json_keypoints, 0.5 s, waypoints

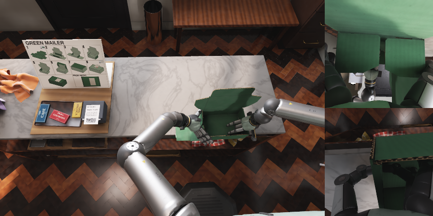R 522 -146 863, 5 2 -100, -2 100 2, 4, tips 0 -11 127, 23 80 144, 0 11 128, -23 78 145. L 539 64 893, 1 -82 -58, 100 2 -1, 126, tips 0 101 126, 23 -100 130, 0 -95 134, -23 -101 130. Base. Camera 200 338 1940, 40 -2 -92, -4 -100 1
{"right": {"points": [515.7, -148.2, 983.2, 521.7, -157.9, 863.1, 521.4, -133.7, 863.6], "thumb": [0.0, -11.1, 127.5], "index": [23.0, 80.0, 143.6], "middle": [0.0, 10.8, 128.4], "ring": [-23.0, 78.0, 144.8]}, "left": {"points": [537.0, 161.7, 961.6, 611.7, 65.0, 892.3, 465.6, 62.1, 893.0], "thumb": [0.0, 100.7, 126.5], "index": [23.0, -100.2, 130.4], "middle": [0.0, -95.2, 133.6], "ring": [-23.0, -101.3, 130.3]}, "base": [0.0, 0.0, 0.000]}

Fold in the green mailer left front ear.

{"right": {"points": [515.8, -139.8, 979.7, 522.5, -153.9, 860.3, 522.3, -133.9, 859.6], "thumb": [0.0, -9.2, 126.4], "index": [23.0, 79.9, 143.7], "middle": [0.0, 7.1, 126.8], "ring": [-23.0, 77.1, 145.2]}, "left": {"points": [536.3, 159.2, 957.4, 610.9, 61.8, 889.0, 464.8, 59.9, 888.4], "thumb": [0.0, 97.1, 129.7], "index": [23.0, -99.7, 130.4], "middle": [0.0, -95.9, 133.6], "ring": [-23.0, -101.0, 129.6]}, "base": [-0.1, 0.0, 0.000]}
